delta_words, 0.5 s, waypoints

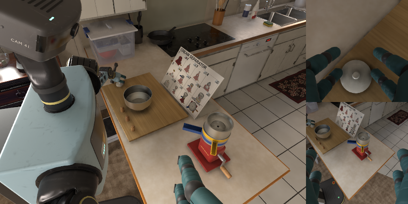R 96 203 73, 23 53 82, 97 -4 -25, 112, tips 19 -66 131, 19 66 131, -19 66 131, -19 -66 131. L -244 811 1094, 23 73 64, 94 0 -34, 46, tips 19 31 131, 19 -31 131, -19 -31 131, -19 30 131. Base. Camera 864, 0 69 72, 100 0 0

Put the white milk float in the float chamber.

R right 0 tipaway 0 L left 1 near 1 close 13t500495500i500505500m500504500r500496500 B500500500
